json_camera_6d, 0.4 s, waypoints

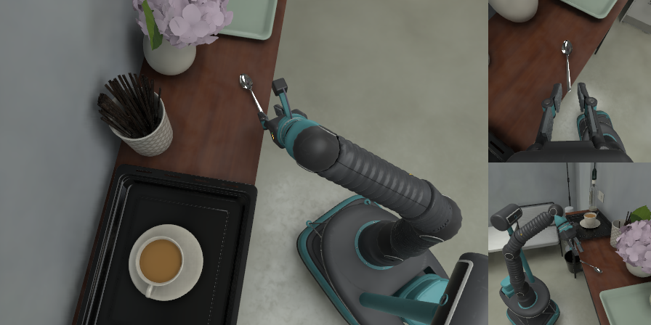R 61 -107 903, -27 -36 89, 91 -41 11, 28. Camera 1909, 0 -27 -96
{"arm": {"position": [0.061, -0.107, 0.903], "rotation": [-0.327, -0.839, -0.435, 0.906, -0.409, 0.109], "gripper": 0.028}}

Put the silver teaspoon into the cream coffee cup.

{"arm": {"position": [0.042, -0.127, 0.959], "rotation": [-0.326, -0.839, -0.435, 0.906, -0.410, 0.111], "gripper": 0.028}}
